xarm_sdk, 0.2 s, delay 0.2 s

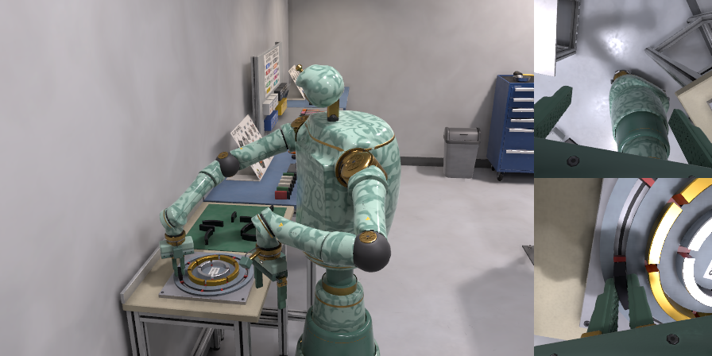R 554 -113 897, -1 -1 -100, -100 -2 1, 12. L 337 297 1024, 0 0 -100, 27 -96 0, 110. Base. Camera 634 1437 1804, -24 -91 -35, -96 26 -3
right.set_servo_cartesian([554.2, -113.3, 896.8, 179.5, -0.4, -89.1])
right.set_gripper_position(91)
left.set_servo_cartesian([336.9, 297.0, 1023.5, -179.9, -0.1, 15.7])
left.set_gripper_position(850)
base.move(0.0, 0.0, 0.0)

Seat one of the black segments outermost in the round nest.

right.set_servo_cartesian([554.6, -113.7, 899.5, 179.3, 8.0, -89.1])
right.set_gripper_position(1)
left.set_servo_cartesian([336.6, 296.7, 1023.5, -179.9, -0.1, 15.7])
